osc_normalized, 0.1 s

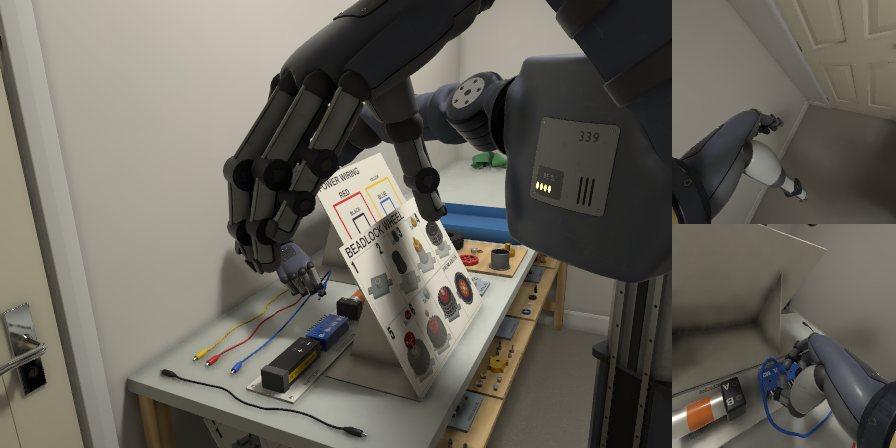R 268 -495 84, -39 28 -87, 23 95 20, 1, tips 18 35 107, 19 57 108, 7 45 63, -10 42 56, -22 42 51. L 575 236 503, 0 0 -100, -100 0 0, 96, tips 15 12 123, 21 -106 124, 4 -106 125, -13 -107 122, -28 -104 102. Camera 718 513 600, -42 -86 -31, -89 45 -4

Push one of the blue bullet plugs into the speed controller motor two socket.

[-0.005, 0.009, -0.001, 0.021, 0.052, -0.102, 1.00, 0.000, 0.000, 0.000, 0.000, 0.000, 0.000, 0.000, 0.000, 0.000, 0.000, 0.000, 0.000, 0.000, 0.000, 0.000, 0.000, 0.000, 0.000, 0.000, 0.000, 0.000, -1.00, 0.000, 0.000, 0.000, 0.000, 0.000, 0.000, 0.000, 0.000, 0.000, 0.000, 0.000, 0.000, 0.000, 0.000, 0.000]
